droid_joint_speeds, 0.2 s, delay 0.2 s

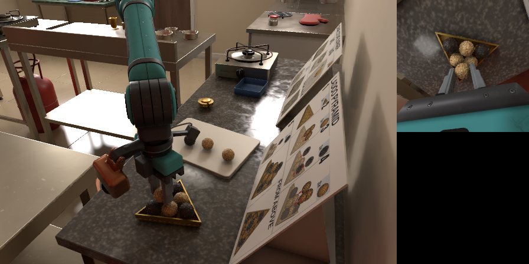R joints 2 0 106 0 74 58, 644 -22 60, 0 0 -100, 87 50 0, 34. Camera 1147 -57 528, -82 20 -53, 25 97 -2

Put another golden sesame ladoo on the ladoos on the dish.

[0.00, 0.00, 0.01, 0.00, -0.01, 0.00, 0.57]
